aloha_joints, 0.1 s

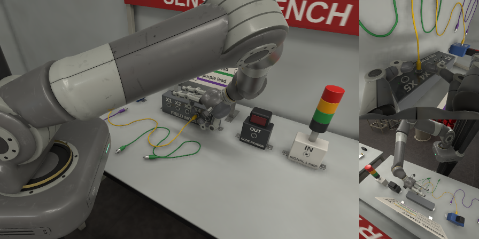R joints 1 63 48 93 -19 59 -122, 420 433 65, -51 43 -75, -57 48 67, 26, tips 0 -25 158, 30 124 158, 0 23 160, -30 124 158. Torso joints 812. Base. Camera 310 -327 568, 5 83 -56, 100 -4 3
[0.022, 1.108, 0.844, 1.617, -0.335, 1.026, -2.124, 0.17, 0.000, -0.025, 0.158, 0.030, 0.124, 0.158, 0.000, 0.023, 0.160, -0.030, 0.124, 0.158, 0.812, 0.000, 0.000, 0.000]

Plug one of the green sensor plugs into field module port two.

[0.018, 0.933, 0.795, 1.817, -0.222, 0.760, -1.870, 0.17, 0.000, -0.025, 0.158, 0.030, 0.125, 0.157, 0.000, 0.023, 0.160, -0.030, 0.125, 0.156, 0.812, 0.000, 0.000, 0.000]
